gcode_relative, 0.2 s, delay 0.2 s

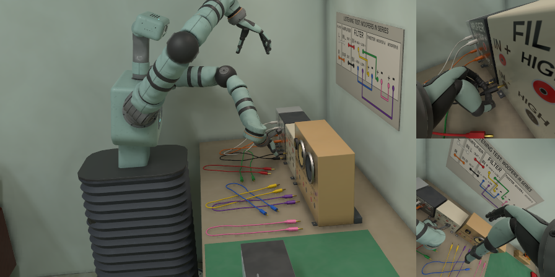R 456 -141 1305, -6 10 -99, 100 -7 -6, 81, tips 13 -10 103, 18 89 104, 3 90 105. L 554 40 842, 50 0 -87, 0 -100 0, 3, tips 15 -27 90, 16 -47 92, 5 -38 53. Base. Camera 293 -1737 1562, -1 94 -33, 100 -2 -9

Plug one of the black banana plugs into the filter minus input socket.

T2 G91 G1 X2.0 Y-0.6 Z0.6 A0.1 B-0.6 C1.0 S0.0
